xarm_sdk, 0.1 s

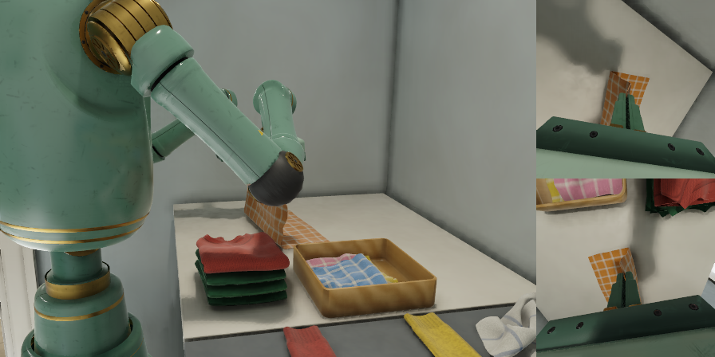R 414 -149 931, 11 3 -99, -96 27 -10, 3. L 473 74 923, 38 -3 -92, 89 -25 38, 3. Base. Camera -235 -983 1222, 58 78 -24, 81 -59 1
right.set_servo_cartesian([413.8, -148.7, 930.7, -174.2, 3.4, -105.5])
right.set_gripper_position(20)
left.set_servo_cartesian([473.2, 73.8, 923.0, 157.6, -3.8, 76.0])
left.set_gripper_position(19)
base.move(0.0, 0.0, 0.0)

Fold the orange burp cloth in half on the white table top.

right.set_servo_cartesian([397.1, -144.8, 922.7, -177.3, 3.3, -105.6])
right.set_gripper_position(36)
left.set_servo_cartesian([457.6, 77.7, 916.6, 159.5, -4.3, 76.1])
left.set_gripper_position(32)
